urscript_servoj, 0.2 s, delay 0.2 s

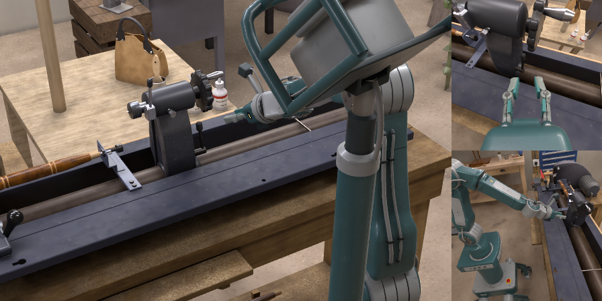R joints 12 7 120 -85 -23 -115, 565 -34 1074, 82 22 -53, 30 -95 6, 26. Camera -684 731 1951, 72 -42 -55, -52 -85 -2
servoj([0.2058, 0.1147, 2.1011, -1.4865, -0.3995, -2.0026])
rq_move(162)

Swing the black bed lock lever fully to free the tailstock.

servoj([0.2665, 0.2657, 1.9921, -1.5107, -0.6255, -2.0784])
